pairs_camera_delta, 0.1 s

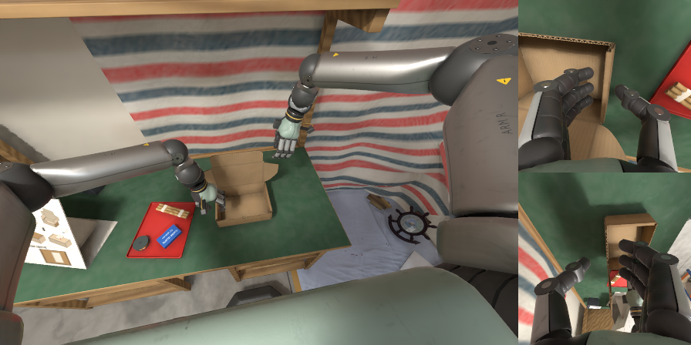R 75 -89 686, -26 64 72, 18 77 -62, 40, tips 0 -30 145, 23 28 147, 0 28 147, -23 28 146. L -185 139 719, 15 61 78, -97 23 1, 29, tips 0 23 144, 23 -24 146, 0 -23 146, -23 -24 146. Base. Head -10 50. Camera 1487, 0 -64 -77

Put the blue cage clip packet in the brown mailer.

R: position x=+0 y=+0 z=+0 grip=-1 thumb thumb_x=+0 thumb_y=+0 thumb_z=+0 index index_x=+0 index_y=+0 index_z=+0 middle middle_x=+0 middle_y=+0 middle_z=+0 ring ring_x=+0 ring_y=+0 ring_z=+0 | L: position x=-4 y=-9 z=-22 rotation rx=-0.2 ry=+0.0 rz=+0.0 grip=+24 thumb thumb_x=+0 thumb_y=+14 thumb_z=+0 index index_x=+0 index_y=-12 index_z=+0 middle middle_x=+0 middle_y=-13 middle_z=+0 ring ring_x=+0 ring_y=-12 ring_z=+0 | base forward=+0 left=+0 turn_left=+0.0
